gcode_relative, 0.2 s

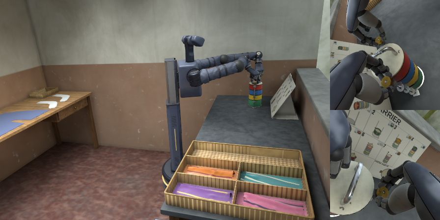R 598 59 1009, 0 1 -100, 82 -58 0, 17, tips 16 30 124, 24 60 126, 6 63 125, -10 42 56, -22 42 51. L 652 185 1006, 0 0 -100, 25 97 0, 16, tips 16 -30 124, 25 -61 125, 6 -63 125, -10 -43 56, -22 -42 51. Base. Camera -105 -2141 1630, -4 94 -34, 100 1 -8

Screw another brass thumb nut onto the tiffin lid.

T1 G91 G1 X0.0 Y0.0 Z0.0 A0.0 B0.0 C0.0 S3.5
T1 M100 (thumb) 1.1 -12.3 3.8
T1 M100 (index) 1.9 10.0 3.1
T1 M100 (middle) 0.5 6.8 2.5
T1 M100 (ring) 1.3 -0.9 0.0
T2 G91 G1 X0.0 Y0.0 Z0.0 A0.0 B0.0 C0.0 S1.8
